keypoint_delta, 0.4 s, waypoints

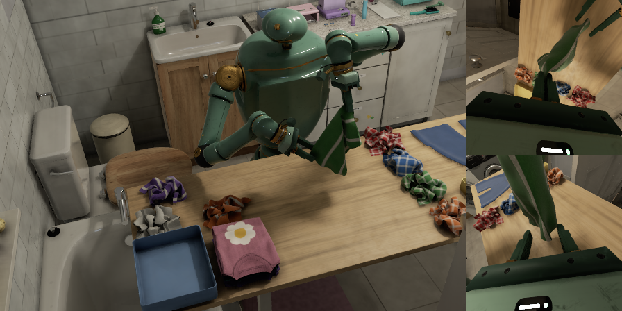R 201 1055 1338, 83 53 -17, -20 0 -98, 50. L 315 871 1329, 17 94 -31, -24 34 91, 3. Base. Camera 1243, -4 62 79, 100 7 0

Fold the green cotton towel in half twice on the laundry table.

R501501500499501499499501499 L500500500499501504501498496 B500500500
